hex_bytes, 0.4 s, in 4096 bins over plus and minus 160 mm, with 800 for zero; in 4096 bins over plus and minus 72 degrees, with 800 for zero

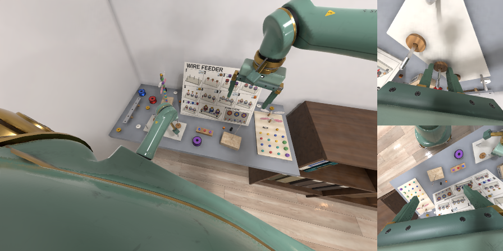R 203 318 314, 0 100 0, -89 0 45, 110. L -130 607 420, -18 89 42, -92 0 -40, 32. Base. Head 27 57. Camera 642, 0 84 54, 100 0 0

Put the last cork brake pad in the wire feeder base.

80080080080080080000082080783C7FC80580199D800800800800800
